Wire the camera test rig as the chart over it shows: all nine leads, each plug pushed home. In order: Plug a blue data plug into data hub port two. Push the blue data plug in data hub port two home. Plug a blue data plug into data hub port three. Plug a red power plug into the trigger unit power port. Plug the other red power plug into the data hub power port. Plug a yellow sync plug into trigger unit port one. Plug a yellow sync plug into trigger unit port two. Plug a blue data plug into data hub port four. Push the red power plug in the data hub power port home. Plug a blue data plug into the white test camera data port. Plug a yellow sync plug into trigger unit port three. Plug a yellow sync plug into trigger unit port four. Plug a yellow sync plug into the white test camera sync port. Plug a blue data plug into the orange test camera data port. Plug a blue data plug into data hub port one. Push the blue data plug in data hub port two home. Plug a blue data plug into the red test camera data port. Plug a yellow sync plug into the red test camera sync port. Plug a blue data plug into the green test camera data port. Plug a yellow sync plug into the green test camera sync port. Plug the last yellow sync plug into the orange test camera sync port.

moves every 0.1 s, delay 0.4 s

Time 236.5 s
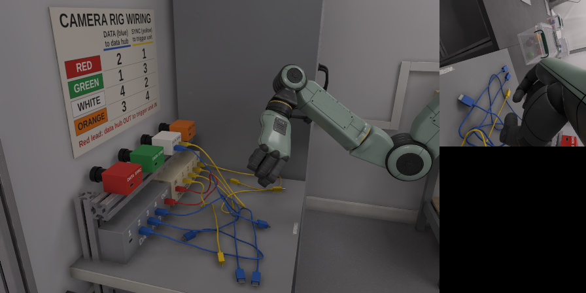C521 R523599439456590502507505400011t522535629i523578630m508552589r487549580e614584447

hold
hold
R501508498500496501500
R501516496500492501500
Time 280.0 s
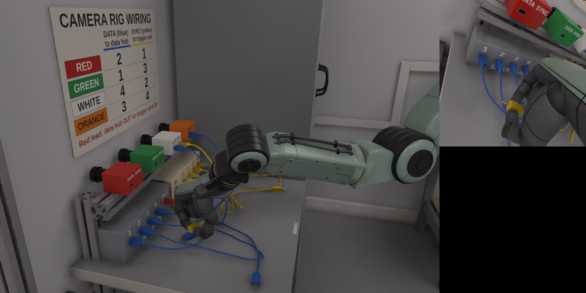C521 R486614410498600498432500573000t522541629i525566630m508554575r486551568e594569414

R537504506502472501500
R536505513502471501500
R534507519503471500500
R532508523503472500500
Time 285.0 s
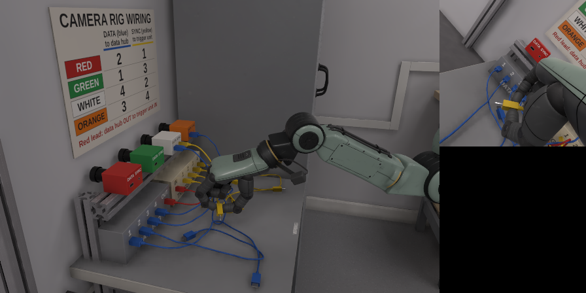C521 R497607418471595509404471499001t522542628i524571630m508552584r487549575e624589428

R493505495499503503500m500500501
Rr500499501
hold
hold
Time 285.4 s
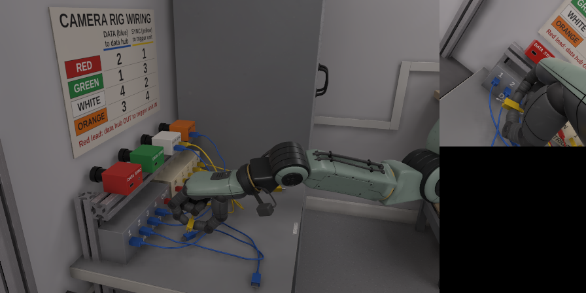C521 R482612410461591512411460521001t522541628i524570630m508552587r487549577e615585421

hold
R500501500
R500502501
hold
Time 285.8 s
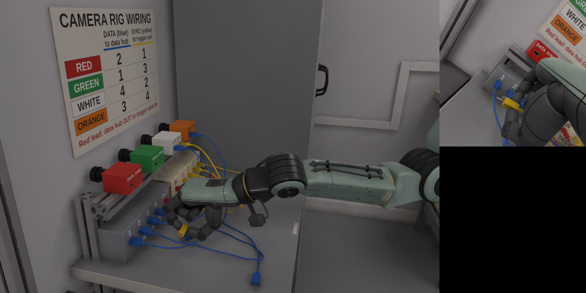C521 R480613409459591512413458524001t523541628i524570630m508552587r487548578e614584420

hold
hold
Ri499505502
Ri500503499
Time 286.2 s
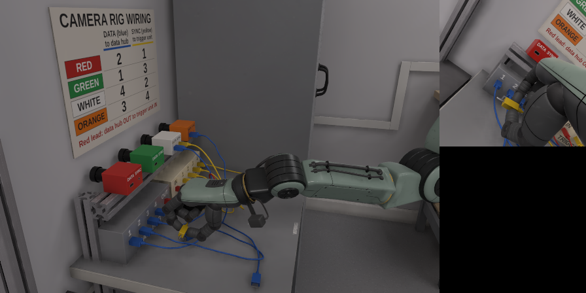C521 R480613409459591512413457524001t523541628i524570630m508552587r487548578e614584420

Ri499506503
Ri499506503
Ri500506503
Ri501506502
Ri501501502
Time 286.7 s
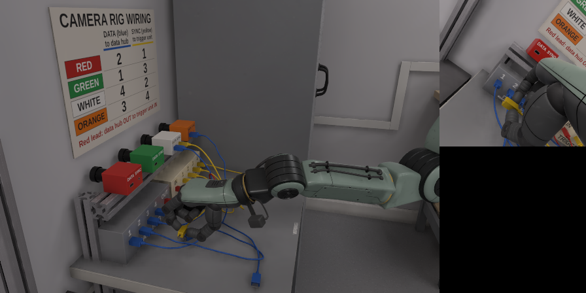C521 R480614409459591512413458524003t523541628i524573631m508552587r487548578e614584421

Ri502497501
Ri502497501
Ri502497501
hold
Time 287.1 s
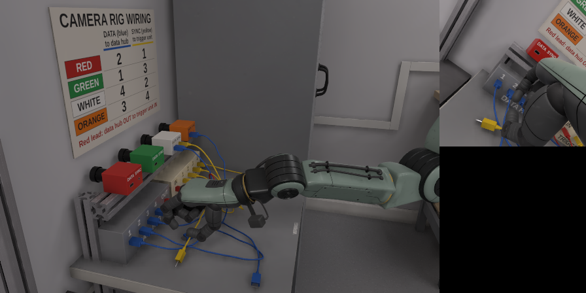C521 R480614409459591512413458524006t523541628i524580634m508552587r487548578e614584421

Ri501499501
Ri501500501
Ri500500501
R500499500i500500501
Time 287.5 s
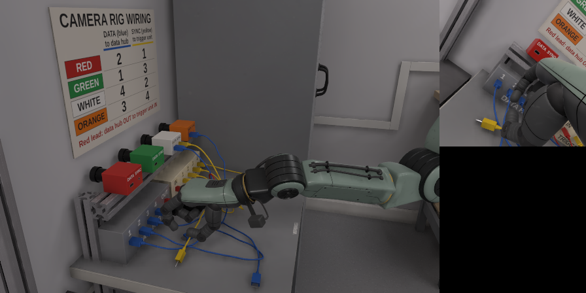C521 R480614409459591512413458524005t523541628i526578636m508552587r487548578e614584421

Ri500501501
R501499500i500501501
Ri500501501
R500500500i500501501
Ri500501501
R499505500i500501501
R498514500i500501501
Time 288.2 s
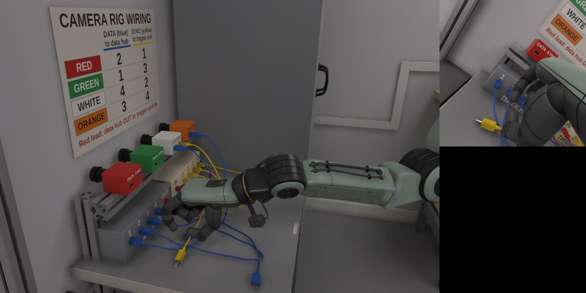C521 R480613409459591512413458524005t523541628i527578638m508552587r487548578e614584421

R497520500i500501501
R496519501i500501501
R497515501i500501501
R498512501i500501501
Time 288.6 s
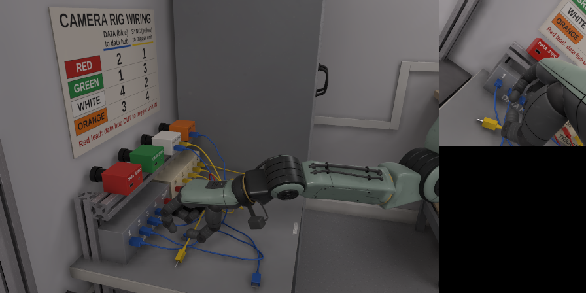C521 R480615409459591512413458524005t523541628i527579639m508552587r487548578e614584420

R497507502i500501501
R496502503i500501501
R496499503i500501501
R496499503i500501501
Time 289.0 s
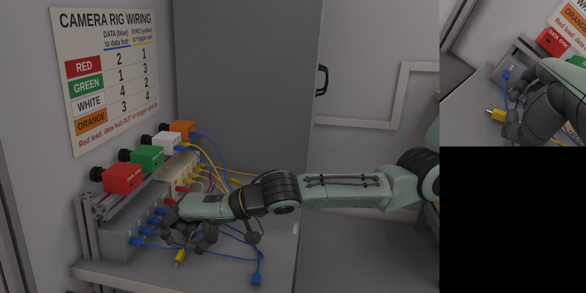C521 R478623409459591512413458524006t523541628i527581641m508552587r487548578e613583420

R495499503i500501501
R495499503i500501501
R495500503i500501501
R495500503i500502501
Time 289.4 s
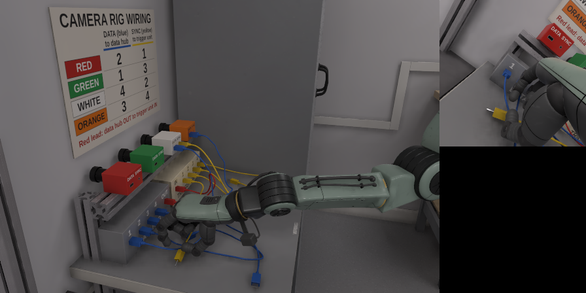C521 R477624410459591512413458524007t523541628i527582642m508552587r487548578e612583421

R496500502i500502501
Ri500502501
Ri500501501
Ri500501501
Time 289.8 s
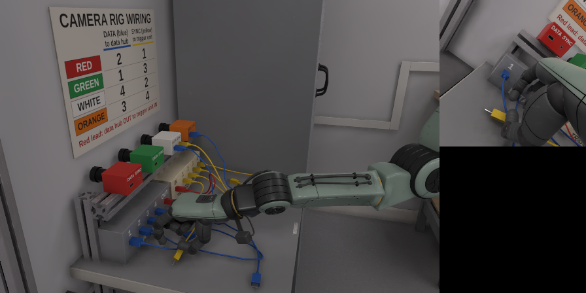C521 R474624411459591512413458524008t523541628i527584643m508552587r487548578e610582421

Ri500501501
Ri500502501
R503500498i500502501
R508500495i500502501
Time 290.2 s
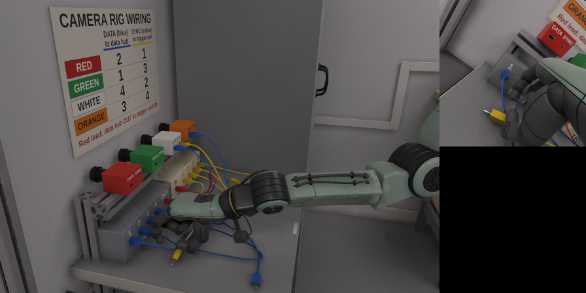C521 R474624412459591512413458524009t523541628i527586644m508552587r487548578e609581421

R511498494
R511495495i500502501
R508490497
R506486498i500502501
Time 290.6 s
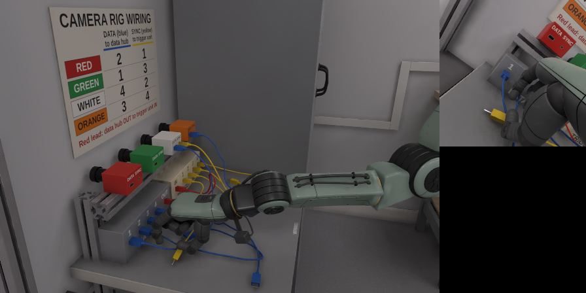C521 R475624411459591512413458524010t523541628i527588646m508552587r487548578e609581421

R504482499i500502501
R504480499
R503484499i500502501
R501492500i500502501
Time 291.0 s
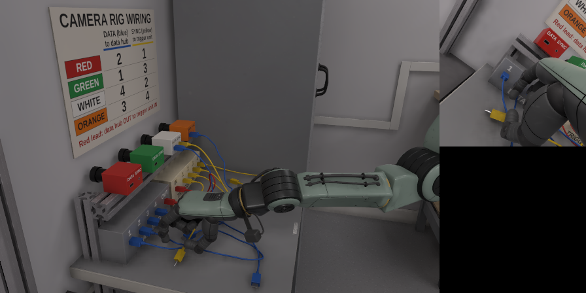C521 R479621409459590512413457524011t523541628i527590647m508552587r487548578e613583421

hold
Ri500502501
Ri500502501
Ri501508500
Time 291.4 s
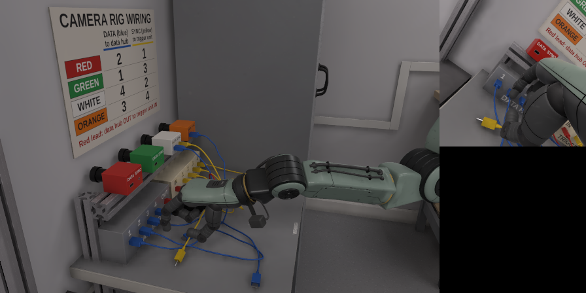C521 R480613409459590512413457524012t523541628i527593648m508552587r487548578e614584421

Ri500502501
Ri500502501
hold
Ri500502501
hold
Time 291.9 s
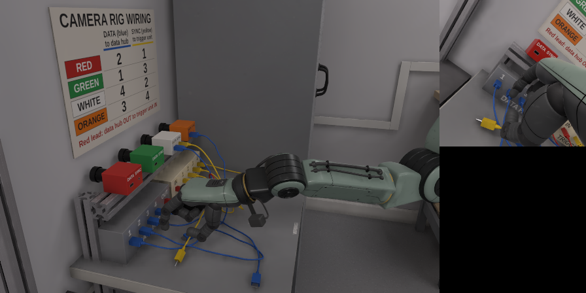C521 R480613409459591512413458524014t523541628i527596649m508552587r487548578e614584421

Ri500503500
Ri500503500
hold
hold
Ri500501500
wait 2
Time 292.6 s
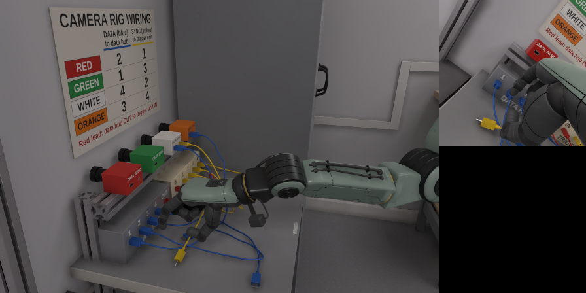C521 R480613409459591512413458524017t523541628i527602651m508552587r487548578e614584421

R491507501i500504501
R483513502
R485515503i500504501
R491515503i500505500
R495511503i500506500
R496506502i500507499
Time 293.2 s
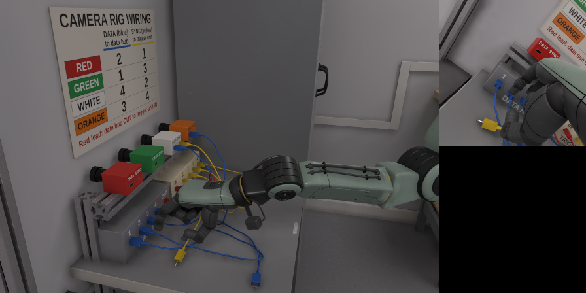C521 R478615409459591512413458524019t523541628i527606651m508552587r487548578e613583420

R495502503i500506499
R495500503i500507499
R495499503i499505499
R495499504i499504499
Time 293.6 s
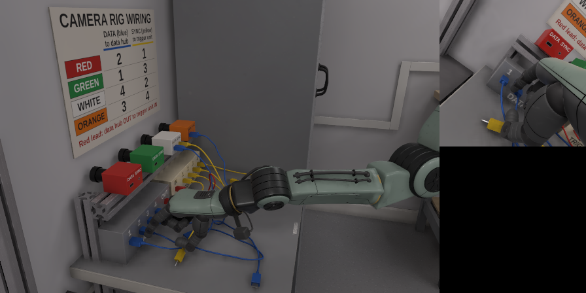C521 R474621410459591512413458524022t523541628i527613652m508552587r487548578e609581420

R495500504i499507498
R495500504i499505499
R496501503i498504499
Ri498509497
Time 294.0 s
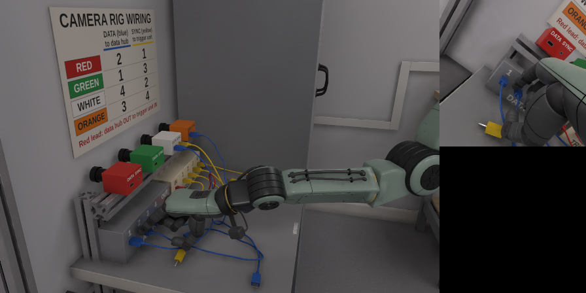C521 R471621411459591512413457524025t523541628i527619651m508552587r487548578e607580420

R497501502i499516494
Ri500517494
Ri500516494
R500499500
